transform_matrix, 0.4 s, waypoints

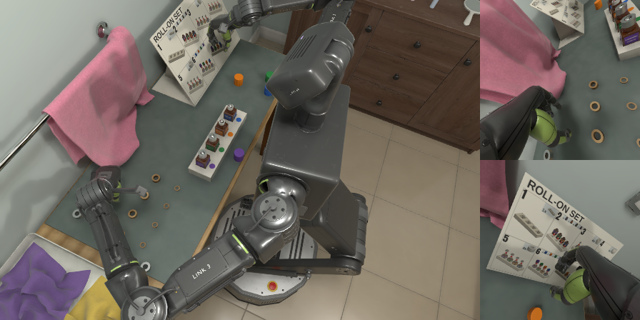R 352 -426 982, 0 1 -100, 91 -42 0, 33, tips 15 23 124, 23 71 125, 6 71 125, -10 41 66, -21 39 60. L 498 162 893, 7 3 -100, -38 93 0, 28, tips 15 -17 124, 15 -76 125, 7 -43 74, -10 -40 66, -21 -39 60. Base. Camera 95 491 1836, 7 -49 -87, -97 -25 6
right matrix: 0.423 0.906 -0.003 0.352 0.906 -0.423 0.005 -0.426 0.003 -0.005 -1.000 0.982; gripper: 0.033; thumb: 0.015 0.023 0.124; index: 0.023 0.071 0.125; middle: 0.006 0.071 0.125; ring: -0.010 0.041 0.066; little: -0.021 0.039 0.060
left matrix: -0.924 -0.375 0.074 0.498 -0.374 0.927 0.028 0.162 -0.079 -0.002 -0.997 0.893; gripper: 0.028; thumb: 0.015 -0.017 0.124; index: 0.015 -0.076 0.125; middle: 0.007 -0.043 0.074; ring: -0.010 -0.040 0.066; little: -0.021 -0.039 0.060
base: 0.000 0.000 0.000

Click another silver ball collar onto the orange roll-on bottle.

right matrix: 0.423 0.906 -0.003 0.352 0.906 -0.423 0.005 -0.426 0.004 -0.005 -1.000 0.983; index: 0.024 0.070 0.125; middle: 0.006 0.071 0.126; ring: -0.010 0.041 0.065; little: -0.021 0.039 0.059
left matrix: -0.934 -0.346 0.085 0.559 -0.344 0.938 0.029 0.227 -0.090 -0.002 -0.996 0.870; little: -0.021 -0.039 0.059
